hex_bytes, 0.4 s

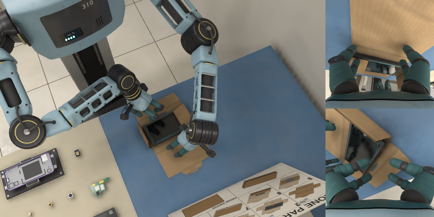R -81 1040 441, 33 93 -17, -82 37 44, 34, tips 19 -25 109, 19 25 110, -19 25 110, -19 -25 109. L 39 1042 348, -22 95 23, -68 2 -73, 98, tips 19 57 131, 19 -57 131, -19 -57 131, -19 58 131. Base. Camera 1868, -3 91 41, 100 3 0

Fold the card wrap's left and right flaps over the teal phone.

8F78FD73685B58E237B3C8008008008008008008008008008008008007FE8078008008008001DE800800800800800800800800800800800800800800800
